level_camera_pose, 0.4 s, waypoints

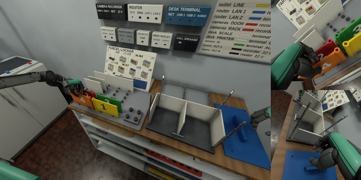R 500 420 226, 0 100 0, -70 0 71, 25, tips 15 27 124, 21 67 126, 4 67 125, -12 67 122, -27 70 109. L -358 488 511, 0 100 0, -44 0 -90, 17, tips 15 -31 125, 21 -63 126, 4 -63 125, -12 -64 122, -28 -66 110. Base. Head 15 40. Camera 612, -1 67 74, 100 1 0
R625605307500600500430500571025t500500500i500500500m500500500r500500500l500500500 L411622378500600500456500410017t500500500i500500500m500500500r500500500l500500500 B500500500 E500500

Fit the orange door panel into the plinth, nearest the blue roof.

R625605307500600500430500571024 L411623378500600500457500410013t500497500i500504500m500503500r500503500l500504500
